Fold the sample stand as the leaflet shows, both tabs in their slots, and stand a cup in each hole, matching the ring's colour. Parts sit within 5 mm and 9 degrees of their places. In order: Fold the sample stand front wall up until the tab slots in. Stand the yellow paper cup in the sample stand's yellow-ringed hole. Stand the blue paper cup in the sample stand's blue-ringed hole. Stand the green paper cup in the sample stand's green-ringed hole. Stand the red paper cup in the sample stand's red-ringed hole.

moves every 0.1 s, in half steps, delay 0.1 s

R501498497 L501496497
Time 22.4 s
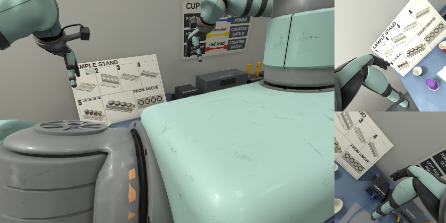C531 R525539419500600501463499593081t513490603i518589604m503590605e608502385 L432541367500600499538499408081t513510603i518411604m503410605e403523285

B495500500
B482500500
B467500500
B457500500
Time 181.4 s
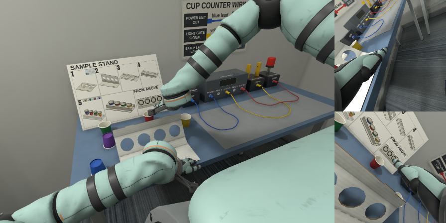C531 R498589384503599516477485596024t547587563i522618585m503629586e558500354 L511614328508599491460495408024t546413562i522380581m504371586e431578278

R503524501i500499500
R502510499i501502497
hold
hold
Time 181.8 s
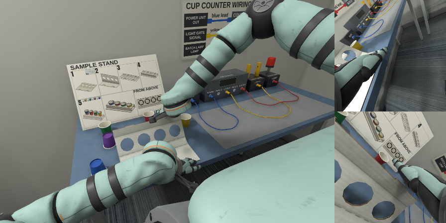C531 R497595384503599516477485596023t547587563i522617586m503629586e556505355 L511614328509599491460495408024t546413562i522380581m504371586e431578278

hold
R504500499
R504502499
R502504499
R502504499
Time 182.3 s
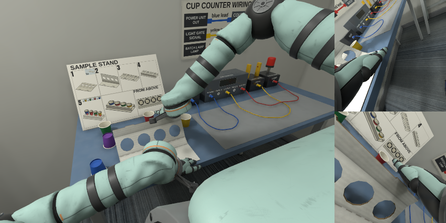C531 R498596384503599516477485596024t547587563i522618585m503629586e556505355 L511614328508599491460495408025t546413562i522380581m504371586e431578278

R504506499
R503506497
R501506497
R501506497t500500499
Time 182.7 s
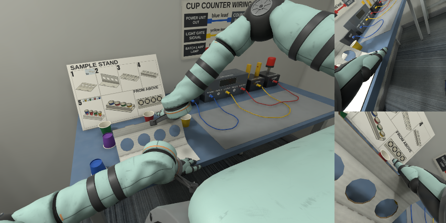C531 R498597384503599516477485596024t547587563i522618585m503629586e556506355 L511614328508599491460495408024t546413562i522380581m504371586e431578278

R503506497
R503508497
R501508496t499501500 Lm498512512
R501508496t501500500
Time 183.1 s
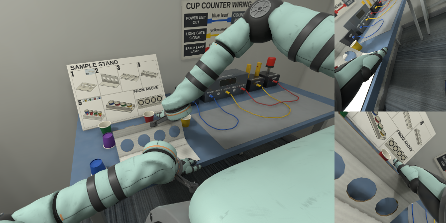C531 R498599384503599516477485596024t546587562i522618585m503629586e555507356 L511614328508599491460495408024t546413562i522380581m504371586e431578278

R503508495t499500500
R503510497t501499500 Lm498511511
R503510497
R503508497t501500500i500499500
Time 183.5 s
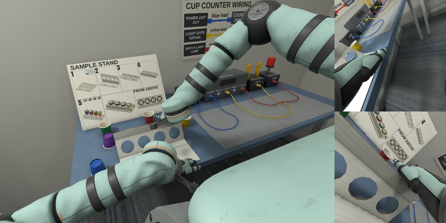C531 R498600383503599516477485596023t545588562i522618585m503629586e555508356 L511614328509599491460495408025t546413562i522380581m504371586e431578278

R503508495t501500501i500502497 Lm498512512
R502496499500500500500t501500501i500503496
Rt502499501 Lm498513512
Rt502499500
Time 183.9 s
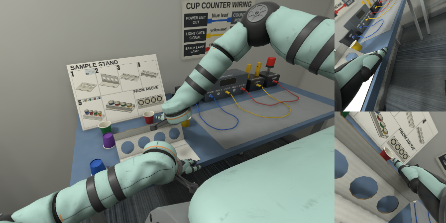C531 R498601383503599515477486596023t547587562i522617585m503629586e555509356 L511614328509599491460495408025t546413562i522380581m504371585e431579278

Rt502499500 Lm498512512
Ri500499500 Lm498511511
Rt499500500i500502497 Lm498512511
R501500497
R503504497502500499500
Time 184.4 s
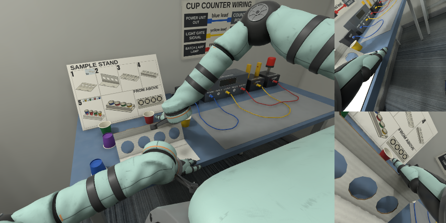C531 R498601383503599516477485596024t547587563i522617586m503629586e555508356 L511614328509599491460495408025t546413562i522380581m504371586e431578278

R503506497 Lm498511510
R503506495503498501500 Lm499512510
R503508495
R503510497504500499500
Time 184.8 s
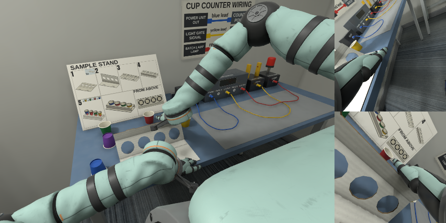C531 R498601383502599516477484596024t546587562i522618585m503629586e555509356 L511614328508599491460495408024t546413562i522380581m504371585e431578278

R503514497504500499500
R504516494
R504518494504498501500 L501508497
R505514496t501500500 L501508497m498511511
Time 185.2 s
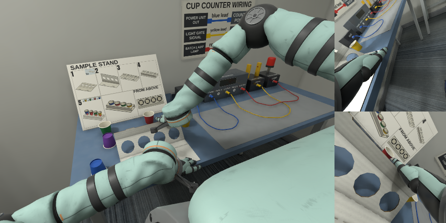C531 R498603383502598518477483596024t547587562i522618585m503629586e554510356 L511614328508599491460495408024t546413562i522380581m504371585e431578278

R507510496t501499501
R506510494t500499502
R501506497504500501500 Lm498514513
R501504497 Lm498513513
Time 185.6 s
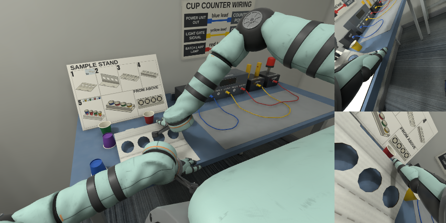C531 R498606382501598519477481596024t547587562i522618584m503629586e553512355 L511614328509599491460495408025t546413562i522380581m504371585e431579278

R501504497i501502497
Ri501502496
Ri501502496
Ri500502496
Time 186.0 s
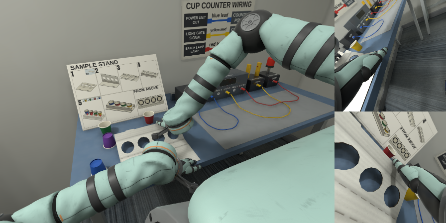C531 R498607382501598520477480595025t547587563i523619583m503629586e552513355 L511614328509599491460496408025t546413562i522380581m504371586e431579278

Ri500502496 Lm497512511
Ri500502496
Ri500502496
Ri500502495 Lm498513511
hold
Ri500500499
Ri500499502 Lm498513512
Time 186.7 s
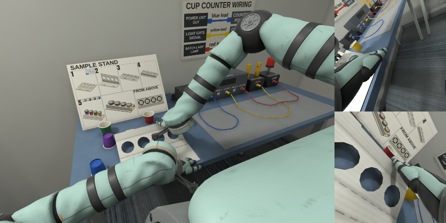C531 R498607382501598520477480595026t547587563i522621579m503629586e552513355 L511614328509599491460495408024t546413562i522380581m504372586e431579278

R503494501498498501500i500498503
R499486504494498500500i500499502
R495478510489496498500
R493470517482494496500
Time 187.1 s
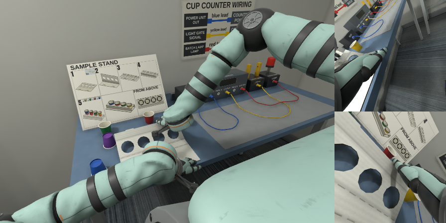C531 R498605382501599517476484596025t547587563i522620581m503629586e553512356 L511614328509599491460495408024t546413562i522380581m504371585e431579278

R490464520477494495500
R489460523477492495500
R488458521475492496500
R488458521475492496500
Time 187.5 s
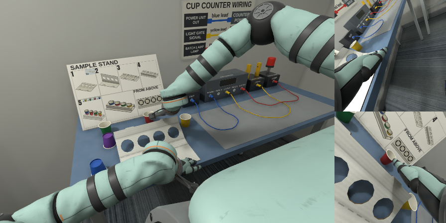C531 R495598387505600501470501595025t547587563i522620582m503629586e559509358 L511614328509599491460495408024t546413562i522380581m504371586e431579278

R488460521478492497500
R489458523478492497500 Lm498513513
R488460521477492495500
R492468515482494496500
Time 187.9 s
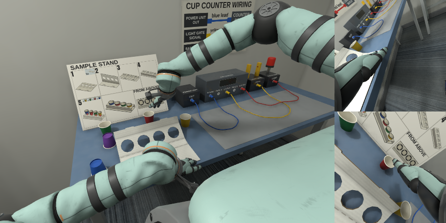C531 R492589391508598483465519592025t547587563i522620582m503629586e562509360 L511614328509599491460495408025t546413562i522380581m504371586e431579278

R495478510487496498500
Lm498514513
R503496501
hold
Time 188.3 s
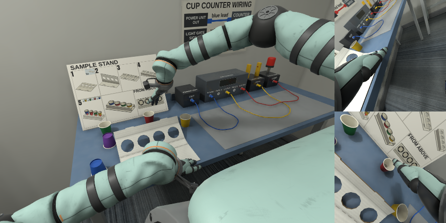C531 R491585393511596475463527589025t547587563i522620582m503629586e562511361 L511614328509599492460496408024t546413562i522380581m504371586e431579277

R502498499
Rt501500500
Rt512490506i499495506m500497503 Lm498514512
Rt519468520i498489511m500490509
Rt507443534i496477518m500476516
Rt475426537i497477516m500469515 Lm498513511
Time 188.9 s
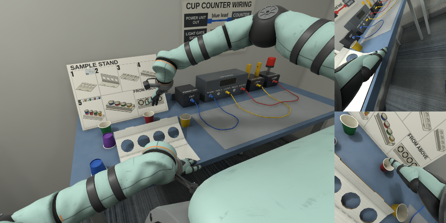C531 R491585393510596476463527589031t558577569i521616587m503625589e562511361 L511614328509599492460496408024t546413562i522380581m504372586e431579277

Rt451431523m500474510
Rt460456508i499489505m500485504 Lm498512511
Rt475477498m500492501 Lm498513511
Rt489490497
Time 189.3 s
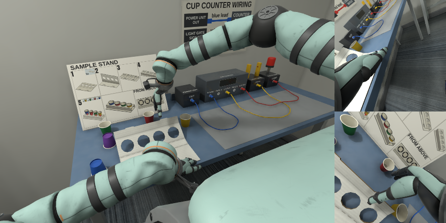C531 R491585393510596476463527589081t524499606i518593603m503593605e562511361 L511614328509599491460496408024t546413562i522380581m504372586e431579277

Rt494503500i500492502m500494500
R502498499498500501500t497511500i500487501m500490500 Lm498514512
R502500499497500499500t499510501i500485501m500487500
R500500500495500497500t500510500i500488500m500488500
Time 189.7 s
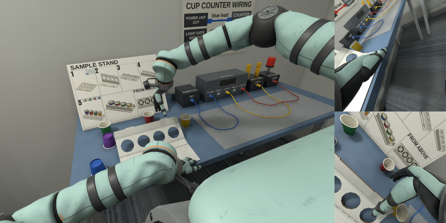C531 R491585393510596475463527589075t513496605i518582605m503585605e562511361 L511614328509599491460495408024t546413562i522380581m504372586e431579278

R499500498495500497500t500510500i500488500m500488500
R501502497495500497500t500510500i500488500m500488500
R502500499493500498500t500511500i500488500m500488500 Lm498513513
R503500501493500498500t500511500i500488500m500488500
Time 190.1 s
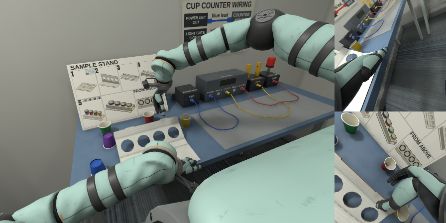C531 R491586393512595472464531588050t513507605i518568605m503571605e561513361 L511614328509599491460495408024t546413562i522380581m504372586e431579278

R503502501495500497500t500510500i500495500m500488500
R502502499495500497500t500510500i500495500m500495500 Lm498512512
R502500499493500498500t500504500m500495500
R500500500493500498500t500504500 Lm498511511
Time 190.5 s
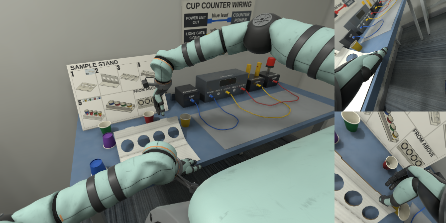C531 R491587393514593467464536586023t513521605i518556605m503556605e560515361 L511614328509599491460496408025t546413562i522380581m504371586e431579277

R500502500495500497500t500504499i500496499 Lm498512511
R503502501495500497500t500502500i500500499m500499500 Lm498513512
R503502501495500497500i500501500 Lm497512512
R502502499495500497500i500501501 Lm497512511
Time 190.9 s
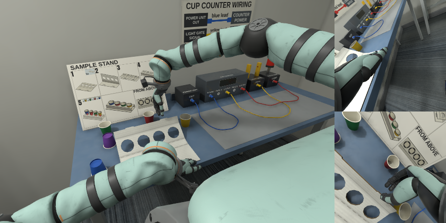C531 R491587393516591462465541584015t513525604i518552605m503553605e558517360 L511614328509599491460496408025t546413562i522380581m504371586e431579277

R502500499493500498500
R503502501493500498500 Lm498512511
R504504499495500497500 Lm498511510
R504506494495500497500 Lm498512511
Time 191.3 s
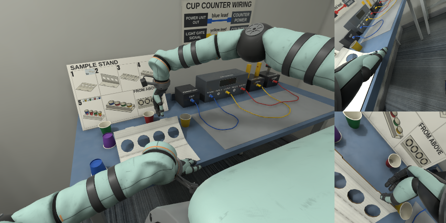C531 R491588393518589458466546582016t513525605i518553606m503553605e556520360 L511614328509599491460496408025t546413562i522380581m504371586e431579277

R506510492495502497500 Lm498513511
R506510494495500497500
R504508494495500497500
R504506494496500499500 Lm498513512
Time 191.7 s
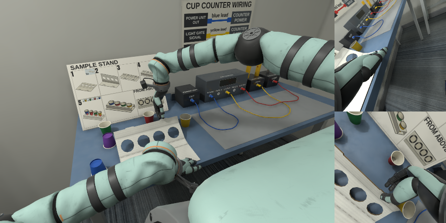C531 R491590392519587454467550580016t513525605i518553606m503553605e555522359 L511614328509599491460495408024t546413562i522380581m504371585e431579278

R504504494497500499500 Lm498512511
hold
R502500499 Lm498512512
Lm498513512
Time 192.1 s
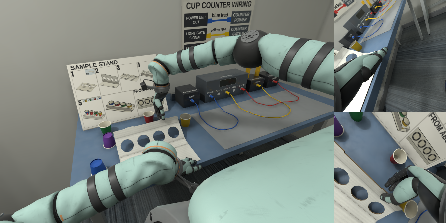C531 R492592391520586452468552579016t513525605i518553606m503553605e555523359 L511614328509599491460495408024t546413562i522380581m504371585e431579278

hold
Rt500502500i500498500
R505498496t500507498i500495498m500498499
Rt500504500i500495500m500496500
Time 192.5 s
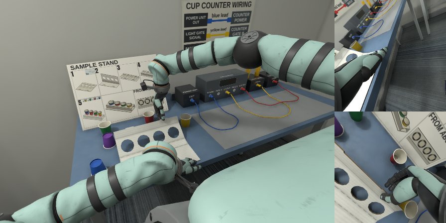C531 R491592391520586452468552579016t513525605i518553606m503553605e554523359 L511614328509599491460495408024t546413562i522380581m504371586e431579278

Rt500505500i500495500m500495500
Rm500496500
Rt500504500i500494500m500495500
R504498499t500505500i500494500m500495500
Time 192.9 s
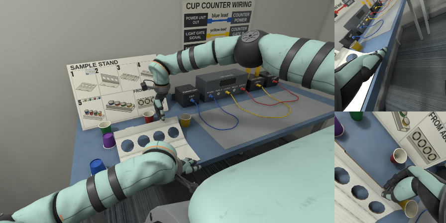C531 R492592391520586452468552579004t513531605i518547606m503548605e555523359 L511614328509599491460496408024t546413562i522380581m504372586e431579278

Rm500495500
Rt500503498i499495498m500499499
Rt501515493i499489495m500497497 Lm498512512
Rt503527487i498483492m500494496
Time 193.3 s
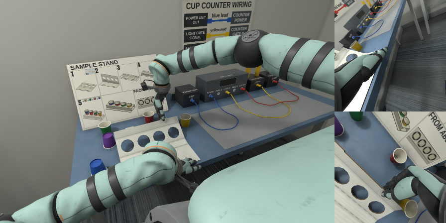C531 R492592391520586452468552579000t513531605i518543606m503545605e555523360 L511614328509599491460496408024t546413562i522380581m504371586e431579278

Rt504531483i498482490m501492496
hold
Rt504529484i497479489m501492496
Rt504528485m500491495
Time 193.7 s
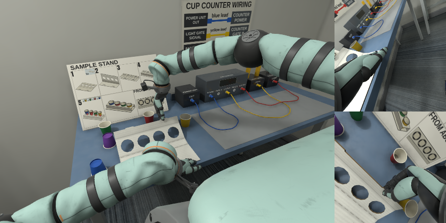C531 R492592391520586452468552579000t513534604i518544606m505544605e555523360 L511614328509599491460496408025t546413562i522380581m504371586e431579277

hold
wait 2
R503494495503500503500 Lm498513511
R505490490510500505500
R509484484517500507500 Lm498512511
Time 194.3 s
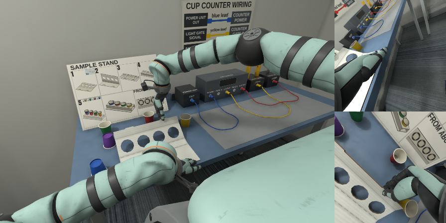C531 R492591390519587454467549581000t513534604i518543606m506544604e556522360 L511614328509599492460496408024t546413562i522380581m504371586e431579277

R510482480520500508500
R511482477520500510500
R513486477522500509500
R513488477522500509500
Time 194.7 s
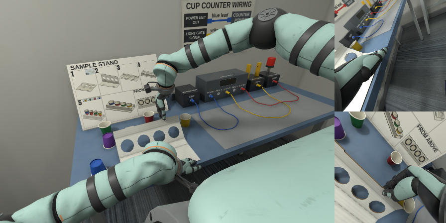C531 R493588387514593467465536586000t513534604i518543606m506544604e563512361 L511614328509599491460495408025t546413562i522380581m504371585e431579277

R511490477520500510500
R513490477520500508500
R513492475522500508500
R513492475522500509500
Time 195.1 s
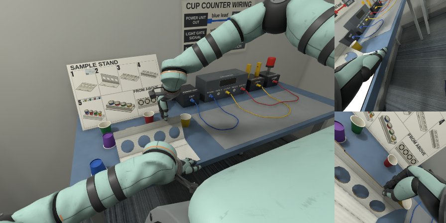C531 R496586382506599485463516591000t513534604i518543606m506544604e566503360 L511614328509599491460495408025t546413562i522380581m504371585e431579277

R514492474522500509500
R514494474522500508500
R513498475522500508500 Lm497512512
R512500479517500507500
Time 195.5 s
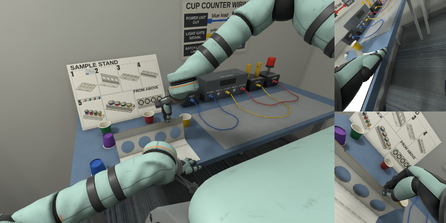C531 R498584377499600503462497593000t513534604i518543606m506544604e566496356 L511614328509599491460495408025t546413562i522380581m504371585e431579277

R510500486512500504500
R506500494507500502500 Lm497512511
Lm497511510
hold
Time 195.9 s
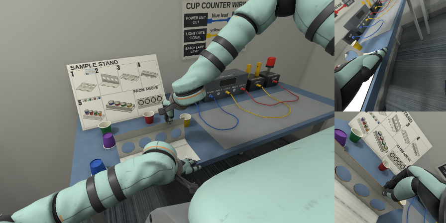C531 R499584374495599511462488592000t514534604i518543606m506544604e565494354 L511614328509599491460495408025t546413562i522380581m504371585e431579277

Lm497512511
hold
R500504500502500499500t505528485m499490495
R500506500503500501500
R502506499505500503500 Lm498513512
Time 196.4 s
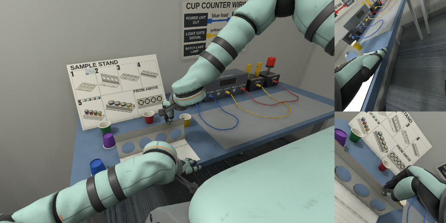C531 R499584374495599512462487592000t514534604i518543606m506544604e564494354 L511614328508599491460495408025t546413562i522380581m504371585e431579278

R502508499508500504500i497479489m497489494
R500510500509500503500
R500510500509502503500
R503512501507502502500m500492495
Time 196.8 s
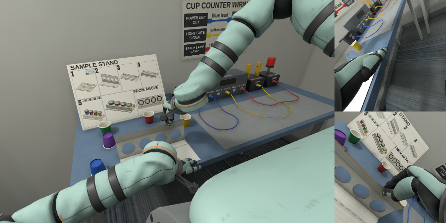C531 R499586374492598518462481591000t514534604i518543606m503544604e563495354 L511614328508599491460495408025t546413562i522380581m504371585e431579278

R503514501507500502500
R503518501509500501500
R503520501508500504500
R503522501507502502500t503528485m501492497
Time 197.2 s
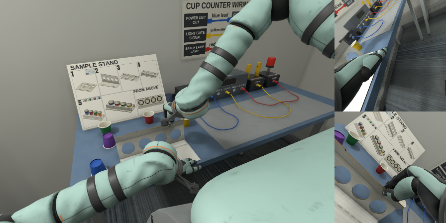C531 R499587374489596524463474589000t514534604i518543606m503544603e561496353 L511614328508599491460495408025t546413562i522380581m503371585e431579278

R503524501507502502500
R502524499506500500500
R502524499504500499500
hold
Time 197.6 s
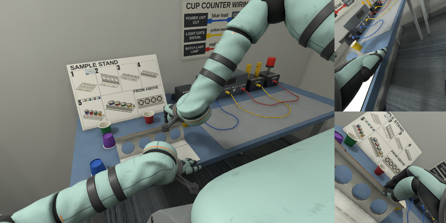C531 R499588374487595530464468587000t513534604i518544606m502545604e558497352 L511614328508599491460495408025t546413562i522380581m503371585e431579278

hold
hold
hold
hold
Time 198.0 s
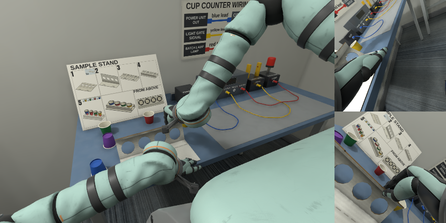C531 R499588374487594530464467587000t513533604i518544606m502545605e557497352 L511614328508599491460496408025t546413562i522380581m503371585e431579278

R504516499
R504518499499500498500
R506520498500500500500
R505522496
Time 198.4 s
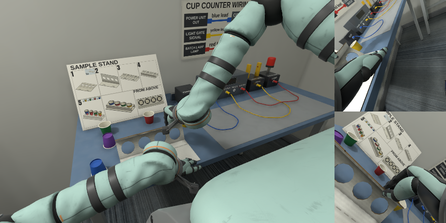C531 R499589374487594531464466587000t513533604i518544606m502546605e557498352 L511614328508599491460495408025t546413562i522380581m504371585e431579278

R506522498500502500500
R504516501t503521489i498482491
R504510501502500499500t504514493i498487493m501494497
R504510501502500499500t504508497i499491496m501496498
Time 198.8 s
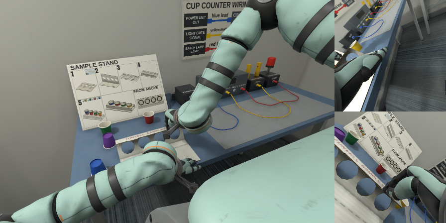C531 R499592373486594532464465587000t511542601i518539604m502543604e555500352 L511614328509599491460496408025t546413562i522380581m504371586e431579278

R504510501503500501500t504509496
R502510499504500501500t504510496i497491496m501495498
R502512499t503512495m501494498
R502512499503500501500t503512494m501494497e485508492
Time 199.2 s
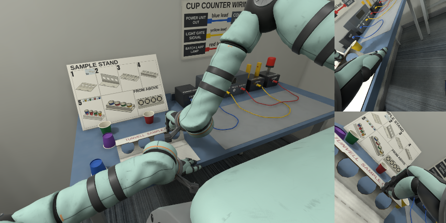C531 R500594373485593534464463586000t512543601i521537604m503544605e554501352 L511614328508599491460495408024t546413562i522380581m504371586e431579278

R502510499t502510496i496494497m501494498e485508492 Lm498512512
R500506500502502499500t501502499i497499499m500496498
R500504500t500496501i498501500m500498500
Lm498511511
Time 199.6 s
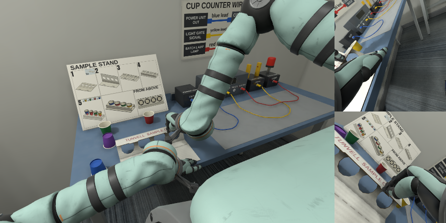C531 R500595373485592536465461585000t511543602i519538604m503544605e552501350 L511614328508599491460495408025t546413562i522380581m504371586e431578277

Ri500499500m500498500 Lm498513512
Rt501497501
Ri501500500
Rt500497500i501501500
